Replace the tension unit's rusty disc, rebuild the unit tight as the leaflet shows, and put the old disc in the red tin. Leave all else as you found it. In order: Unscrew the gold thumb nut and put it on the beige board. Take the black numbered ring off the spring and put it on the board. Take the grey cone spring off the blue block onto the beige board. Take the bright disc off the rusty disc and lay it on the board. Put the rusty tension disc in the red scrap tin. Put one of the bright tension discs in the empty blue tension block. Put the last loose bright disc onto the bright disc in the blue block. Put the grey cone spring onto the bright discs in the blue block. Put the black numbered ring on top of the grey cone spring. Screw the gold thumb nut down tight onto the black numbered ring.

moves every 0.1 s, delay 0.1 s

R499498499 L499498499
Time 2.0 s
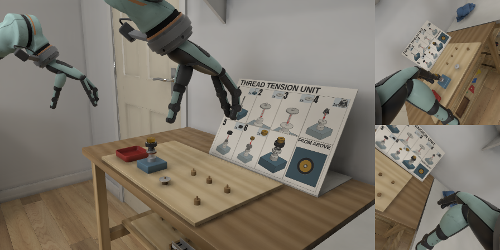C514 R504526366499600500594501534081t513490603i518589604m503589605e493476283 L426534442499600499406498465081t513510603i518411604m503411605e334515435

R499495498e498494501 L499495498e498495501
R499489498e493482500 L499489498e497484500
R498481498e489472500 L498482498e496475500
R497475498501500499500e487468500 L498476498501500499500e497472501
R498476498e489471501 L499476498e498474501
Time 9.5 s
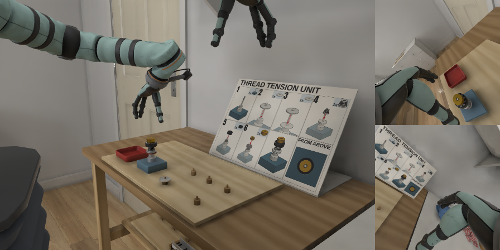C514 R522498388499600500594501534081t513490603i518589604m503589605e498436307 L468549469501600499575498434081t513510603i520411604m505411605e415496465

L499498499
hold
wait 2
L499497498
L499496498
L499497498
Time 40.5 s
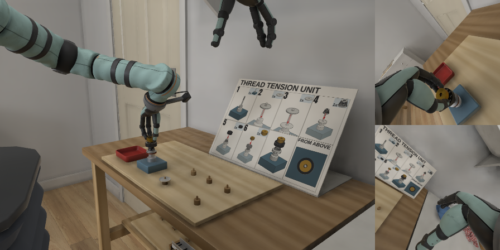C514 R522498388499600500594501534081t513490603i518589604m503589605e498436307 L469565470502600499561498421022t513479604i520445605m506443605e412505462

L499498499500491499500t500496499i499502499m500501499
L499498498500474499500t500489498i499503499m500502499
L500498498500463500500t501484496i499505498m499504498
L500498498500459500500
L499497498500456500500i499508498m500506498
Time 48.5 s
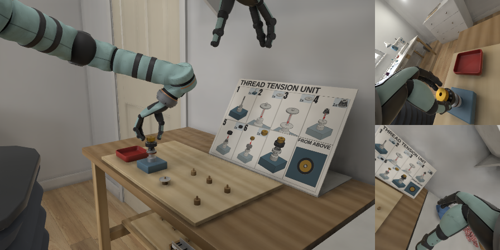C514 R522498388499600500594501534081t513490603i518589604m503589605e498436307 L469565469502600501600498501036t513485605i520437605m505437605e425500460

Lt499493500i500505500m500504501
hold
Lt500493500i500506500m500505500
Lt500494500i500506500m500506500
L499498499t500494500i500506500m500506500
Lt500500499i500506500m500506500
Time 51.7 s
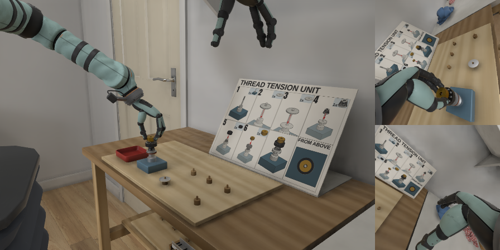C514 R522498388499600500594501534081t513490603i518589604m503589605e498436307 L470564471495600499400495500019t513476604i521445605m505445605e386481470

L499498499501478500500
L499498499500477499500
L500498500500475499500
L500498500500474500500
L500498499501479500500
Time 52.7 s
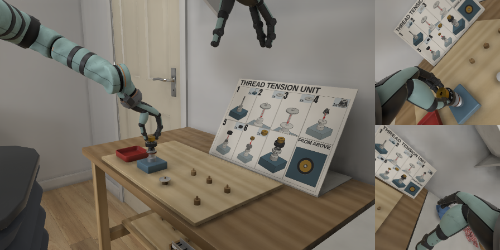C514 R522498388499600500594501534081t513490603i518589604m503589605e498436307 L470564471498600497419496441019t514476605i521445605m505446605e385488469

L500495499500485501500t499487497m500505498
L500495499500487501500m500504498
L499496499501492500500t500487497
L499497499
L499498499500500500500
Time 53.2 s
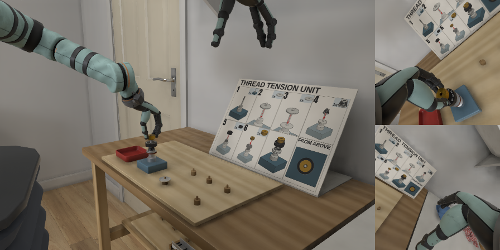C514 R522498388499600500594501534081t513490603i518589604m503589605e498436307 L470563471498600497436496424019t512477605i520446605m505445605e387490469

hold
hold
L500496499
L500494499
L499492499
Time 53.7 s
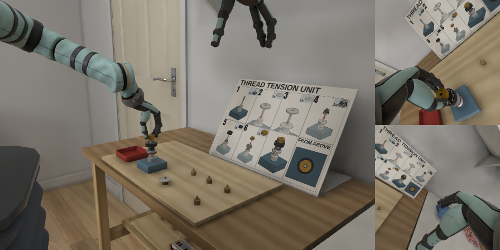C514 R522498388499600500594501534081t513490603i518589604m503589605e498436307 L470563471498600497436496424019t512477605i520446605m505445605e387490469

L500490498
L509490495t503488497i498506498
L520491490500501500500
L532497484501501500500
L542505481501501500500
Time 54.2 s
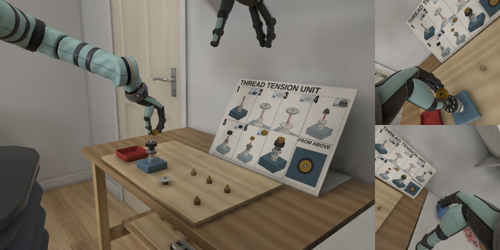C514 R522498388499600500594501534081t513490603i518589604m503589605e498436307 L474559470498600496435496424019t513477605i520445605m505445605e391491469

L545513480501501499500
L543519480501501499500
L535527482501502499500
L527532485
L515530491e519518486
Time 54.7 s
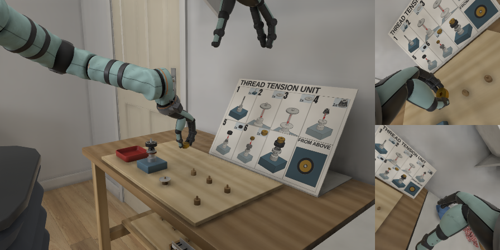C514 R522498388499600500594501534081t513490603i518589604m503589605e498436307 L497568460498600498434497425019t513477605i520445605m505445605e412507462

L506523496501501499500
L501512498t500488496
hold
L499499498500500499500
hold
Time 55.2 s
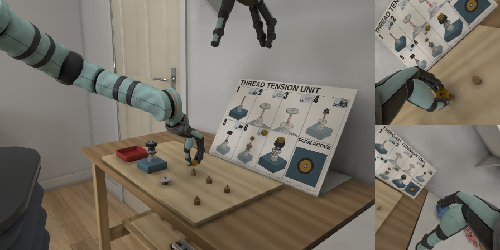C514 R522498388499600500594501534081t513490603i518589604m503589605e498436307 L502579458498600498433498426019t513477605i520445605m505445605e417513458

hold
L499500499
L499503499
L499503498
L500502498
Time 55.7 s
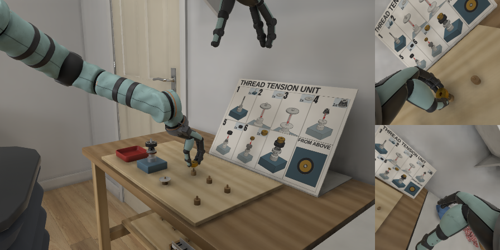C514 R522498388499600500594501534081t513490603i518589604m503589605e498436307 L502580458499600498433498426019t513477604i520445605m505445605e417513457

L500502499
L499502499
L499502499
L499502500
L499502499
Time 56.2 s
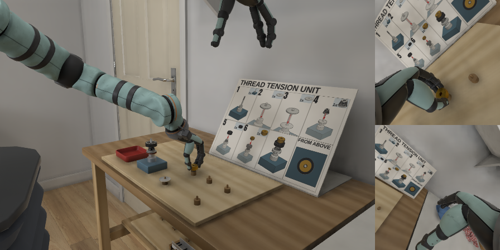C514 R522498388499600500594501534081t513490603i518589604m503589605e498436307 L502583458499600498433498426019t512477604i520445605m505445605e417514456

hold
hold
L500499499500501500500t501491498i499505499m500503499
Lt500497500i500502500m500501500
L499497499t500501500i500499500m500499500
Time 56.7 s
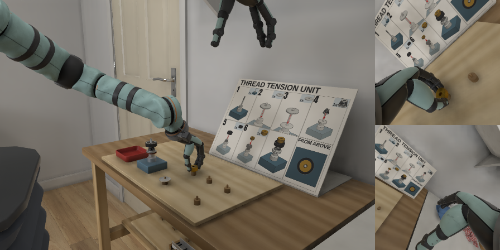C514 R522498388499600500594501534081t513490603i518589604m503589605e498436307 L502584458499600498432498427019t512477604i520445605m505445605e417515456

L499494498t500501500i500499500m500499500
L500491498t500502500i500498500m500498500
L499487499t500502500i500497500m500497500
L496481501t500505500i500494500m500494500
L492474502t500510500i500490500m500490500
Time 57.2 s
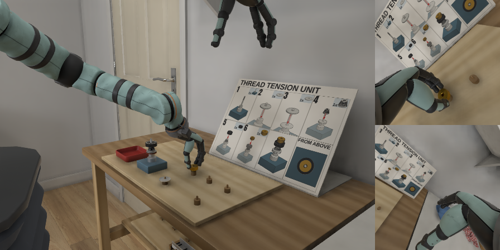C514 R522498388499600500594501534081t513490603i518589604m503589605e498436307 L502580458499600498432498427024t512479605i520443606m505442605e416513457

L482468507
L471466511t501506500
L462470514e466470519
L457476516
L455482516
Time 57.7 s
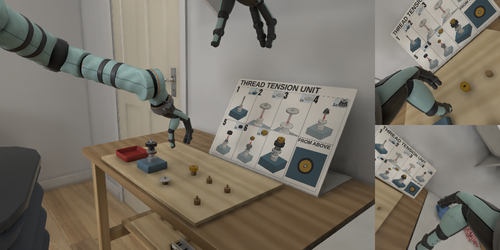C514 R522498388499600500594501534081t513490603i518589604m503589605e498436307 L489565463500600499432499427043t513488605i520433606m505433605e404502466

L457487515
L467495512500499501500
L478501508
L489502504
hold
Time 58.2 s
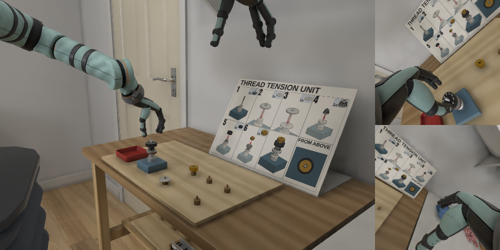C514 R522498388499600500594501534081t513490603i518589604m503589605e498436307 L470560470499600499432498426044t513489605i520433606m505432605e387489469

L499499499500500500500
hold
hold
L500509498
L501518498
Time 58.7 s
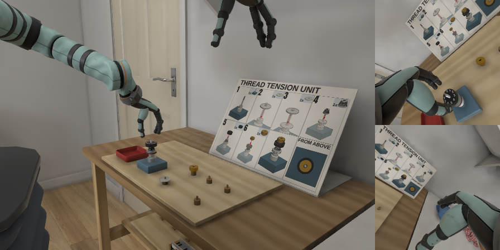C514 R522498388499600500594501534081t513490603i518589604m503589605e498436307 L469562471499600498432498426044t513489605i520433606m505432605e386489469

L501517499
L501512499
L500505498
L499500499
hold
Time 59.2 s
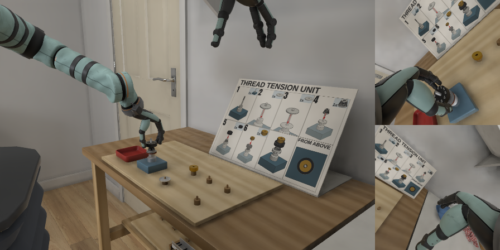C514 R522498388499600500594501534081t513490603i518589604m503589605e498436307 L470569471499600498432498426044t513489605i520433606m505432605e388495468

hold
Lt500495500i500503500m500503500
Lt500493500i500505500m500505500
Li500505500m500505500
Lt500495500i500506500m500505500
Lt500495500i500506500m500505500
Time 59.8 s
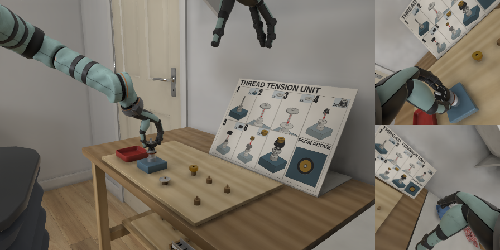C514 R522498388499600500594501534081t513490603i518589604m503589605e498436307 L470569471499600498432498426034t513483605i520437606m505437605e387495468

Lt500501500i500506500m500501500
Lt500496499i500502499m500501499
Lt500491498i500503499m500503499
Lt501489498
Li499504499m500504499
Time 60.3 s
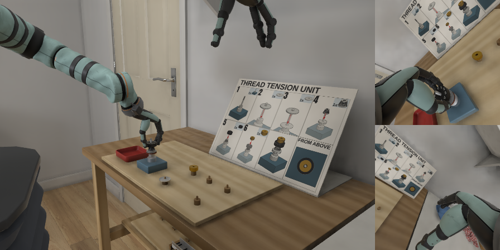C514 R522498388499600500594501534081t513490603i518589604m503589605e498436307 L470569471499600498432498426031t513482605i520440605m505439605e387495468

Lm500505499
L500495499i499505499
L500492499
L500489499
L500486499
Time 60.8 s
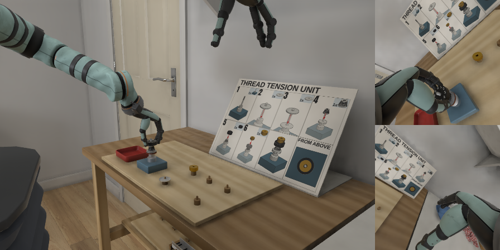C514 R522498388499600500594501534081t513490603i518589604m503589605e498436307 L470568471499600498432498426030t513481605i520440605m505439605e387494468

L500483499
L502480497
L513484490
L526491481
L536497475e535521495
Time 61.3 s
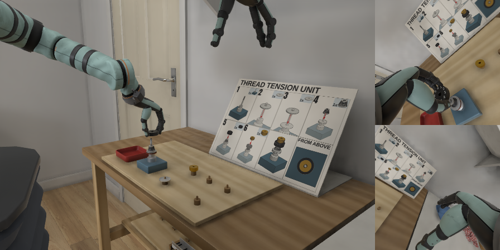C514 R522498388499600500594501534081t513490603i518589604m503589605e498436307 L473560469499600498432498426030t513482605i520440605m505439605e389491469

L540502471e541524491
L542506470
L541511472
L540515473
L538519474
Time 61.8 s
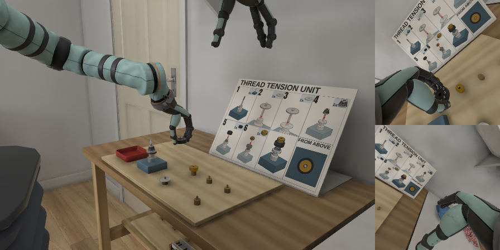C514 R522498388499600500594501534081t513490603i518589604m503589605e498436307 L495563455498600498432498426030t513482605i520440605m505439605e410504463

L533525478
L527530481
L517527488
L507521495
L501511499
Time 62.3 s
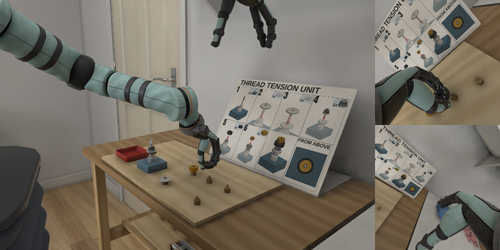C514 R522498388499600500594501534081t513490603i518589604m503589605e498436307 L512578444498600498432497426030t513482605i520440605m505439605e427516450

L498503500
hold
hold
L500499498
L501501497
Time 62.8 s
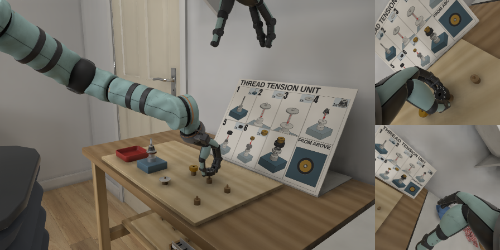C514 R522498388499600500594501534081t513490603i518589604m503589605e498436307 L512581444499600498432498426030t513482605i520440605m505439605e428517449

hold
hold
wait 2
L499499498
L499500498e503498500
L499501499
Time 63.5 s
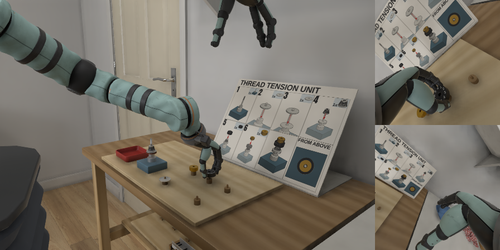C514 R522498388499600500594501534081t513490603i518589604m503589605e498436307 L512582443499600498432498426030t513482605i520440605m505439605e428518448

L499502500
L499503499
L499502498
L499502498
hold
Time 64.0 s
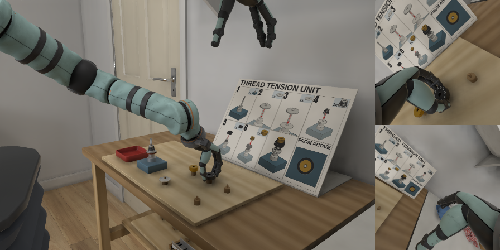C514 R522498388499600500594501534081t513490603i518589604m503589605e498436307 L512584443499600498432498426030t513482605i520440605m505439605e429518448

hold
hold
L500499499t500496499i500502499m500502499
L500499499500501500500t500501500i500501500m500501500
L499496499i500499500m500499500
L499493499t500501500i500498500m500498500
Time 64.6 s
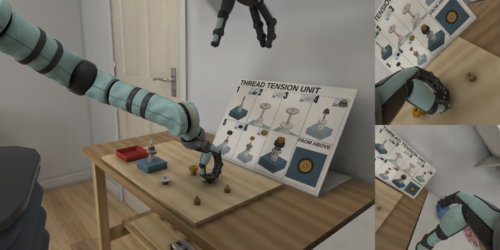C514 R522498388499600500594501534081t513490603i518589604m503589605e498436307 L513585443499600498432498427031t513483605i520440605m505439605e429518448

L500491499t500502500i500497500m500497500
L499487499t500503500i500497500m500497500
L496480501t500504500i500495500m500496500
L491474505m500498500
L479470512
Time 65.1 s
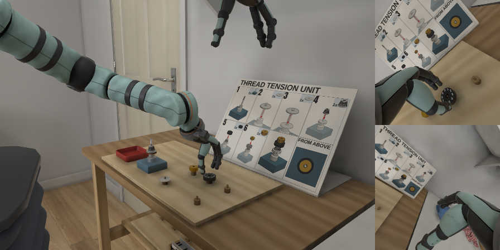C514 R522498388499600500594501534081t513490603i518589604m503589605e498436307 L511577444499600498432498427039t513486605i520435605m505434605e427516450

L467468518i500499500e471479526
L461472523500499500500e465476527
L458477527
L456482527
L456486527
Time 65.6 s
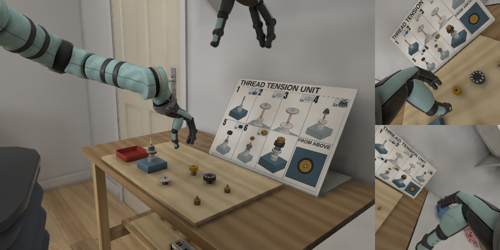C514 R522498388499600500594501534081t513490603i518589604m503589605e498436307 L492563457500600499432499426042t513488605i520434605m505434605e410505463

L455490527
L457493526
L466499520
L477503513
L489503506
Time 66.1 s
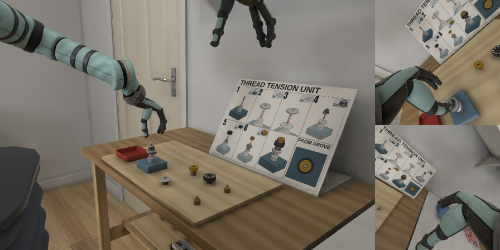C514 R522498388499600500594501534081t513490603i518589604m503589605e498436307 L471561470500600498432499426042t513488605i520434605m505434605e388491469

L497500501
hold
hold
L499506499t500497500i500503500m500503500
L499513500t500495500i500505500m500505500
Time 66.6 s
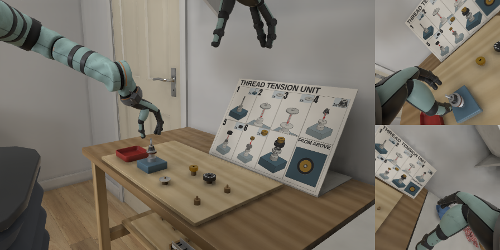C514 R522498388499600500594501534081t513490603i518589604m503589605e498436307 L469562471499600498432498426042t513488605i520434605m505434605e386489469

L500517500t500498500i500501500m500501500
L501518499t500494499i500502500m500503499
L501514498t500498500i500502500m500502500
L500508498t500497500m500502500
L499503499t500494499i499504499m500504499
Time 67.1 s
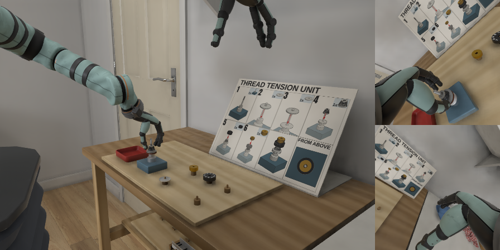C514 R522498388499600500594501534081t513490603i518589604m503589605e498436307 L470571471499600498432498426032t513482604i520438605m505439605e387496468

Lt500501500i500501500m501500500
hold
Lm500498501
Lt500498500i500502500m500502500
Lt500496500i500505500m500505500
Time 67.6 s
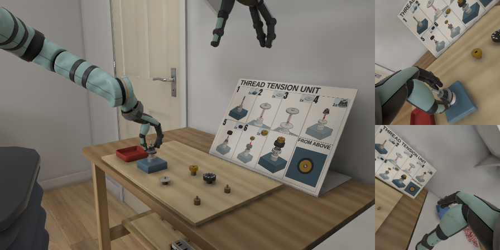C514 R522498388499600500594501534081t513490603i518589604m503589605e498436307 L470572471499600498432498426031t513482604i520439605m506439605e387497468

Lt500495500
Lt500496500i500505500m500505500
Lt500496500i500505500m500505500
Lt500496500i500505500m500505500
Li500505500m500505500
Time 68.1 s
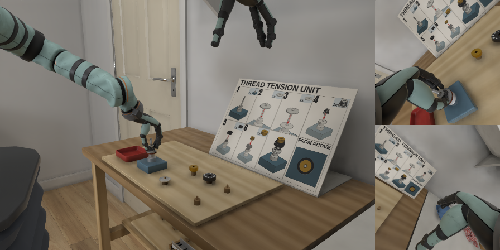C514 R522498388499600500594501534081t513490603i518589604m503589605e498436307 L470572471499600498432498426018t513476604i520447605m506446605e387497468

Lt500496500i500505500m500505500
Lt500499500i500501500m500501500
Lt500495499i499502499m500502499
Lt501490497i499503498m499503498
Lt501488496i499505498m499504497
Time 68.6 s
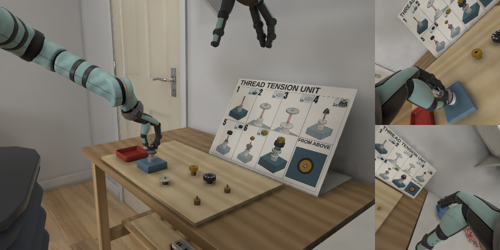C514 R522498388499600500594501534081t513490603i518589604m503589605e498436307 L470572471499600498432498426014t513475605i520449605m506449606e387497468

Lm499505498
L500496498i499506499m500506498
L500494498
L500491499i499507498
L500487499e502491502
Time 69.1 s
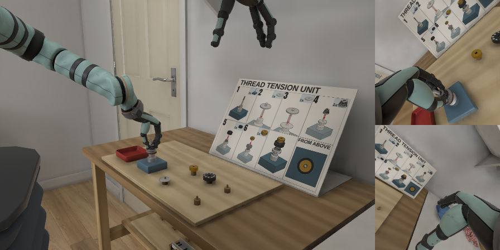C514 R522498388499600500594501534081t513490603i518589604m503589605e498436307 L470571471499600498432498426012t513473604i520449606m505450605e387496468

L500484499e500487503
L499481499
L499477499
L501476496
L509483483
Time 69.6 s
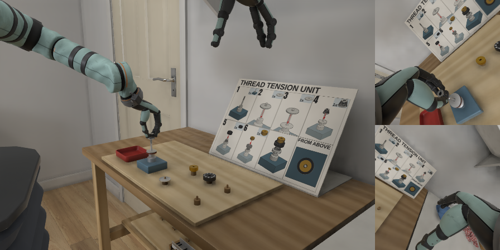C514 R522498388499600500594501534081t513490603i518589604m503589605e498436307 L470561471499600499432498426012t513474604i521450605m505450605e387490469

L517491468
L522497459
L524501455
L525504454
L525506454
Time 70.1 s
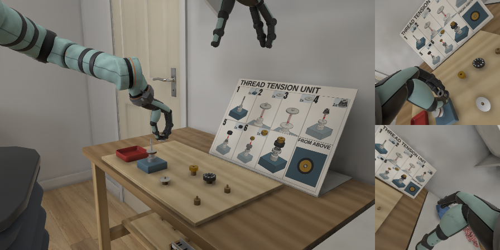C514 R522498388499600500594501534081t513490603i518589604m503589605e498436307 L481559452499600498432498426012t513474604i521450605m505450605e397498468

L526508455e539527481
L525510456e539525478
L525513455e538525474
L525516455e536525470
L522520460e531522470
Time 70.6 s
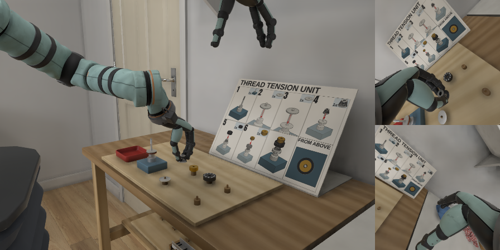C514 R522498388499600500594501534081t513490603i518589604m503589605e498436307 L496566427499600499433498426011t513474604i521450605m505450605e419513456

L519524466e524519471
L512524478e515514478
L504520489e506509487
L499512495e502505494
hold
